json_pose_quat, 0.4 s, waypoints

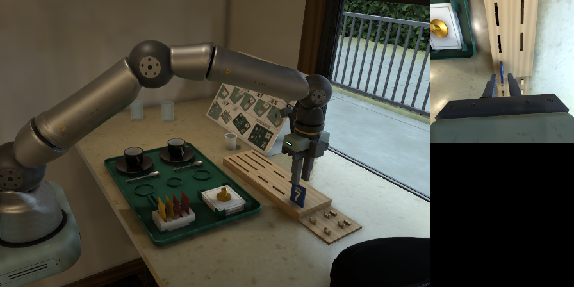R 642 -276 103, 0 0 -100, 100 3 0, 24. Base. Camera 39 -835 566, 48 77 -43, 86 -51 3
{"arm": {"position": [0.642, -0.276, 0.103], "rotation": [0.001, -0.696, -0.718, -0.001], "gripper": 0.024}, "base": [0.000, 0.000, 0.000]}

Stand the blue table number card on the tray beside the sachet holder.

{"arm": {"position": [0.641, -0.278, 0.074], "rotation": [0.000, -0.695, -0.719, 0.000]}}
